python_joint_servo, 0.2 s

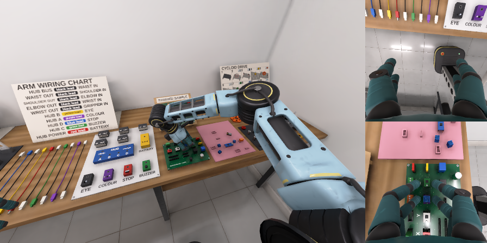R joints 104 22 -115 89 -90 100 66, 487 -193 850, -3 -53 -85, -100 6 0, 23, tips 19 -20 131, 19 20 131, -19 20 131, -19 -20 131. L joints 101 90 -74 125 -74 112 -52, 333 360 991, 0 0 -100, 0 -100 0, 112, tips 19 66 131, 19 -66 131, -19 -66 131, -19 66 131. Torso joints 591. Base. Camera 133 -29 1302, 72 -27 -63, -35 -94 0
right.servo_j([1.815, 0.392, -2.012, 1.554, -1.564, 1.747, 1.151])
right.gripper.move(0.023)
right.move_thumb(0.019, -0.020, 0.131)
right.move_index(0.019, 0.020, 0.131)
right.move_middle(-0.019, 0.020, 0.131)
right.move_ring(-0.019, -0.020, 0.131)
left.servo_j([1.770, 1.574, -1.298, 2.187, -1.285, 1.952, -0.904])
left.gripper.move(0.112)
left.move_thumb(0.019, 0.066, 0.131)
left.move_index(0.019, -0.066, 0.131)
left.move_middle(-0.019, -0.066, 0.131)
left.move_ring(-0.019, 0.066, 0.131)
torso.move(0.591)
base.move(0.000, 0.000, 0.000)

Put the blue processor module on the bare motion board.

right.servo_j([1.847, 0.399, -1.995, 1.559, -1.543, 1.777, 1.138])
right.gripper.move(0.024)
right.move_middle(-0.019, 0.021, 0.131)
